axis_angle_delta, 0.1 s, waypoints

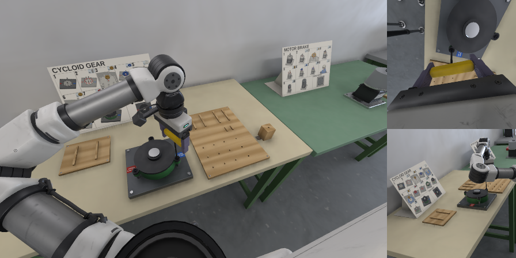R 566 -80 155, 0 1 -100, 90 44 1, 84. Base. Camera 246 -27 535, 66 -24 -72, -34 -94 0

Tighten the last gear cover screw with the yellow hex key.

position: 0.0 0.0 0.6; rotation: 0.00 0.00 1.00 8.0; gripper: 7.4
base: 0.0 -0.1 0.0
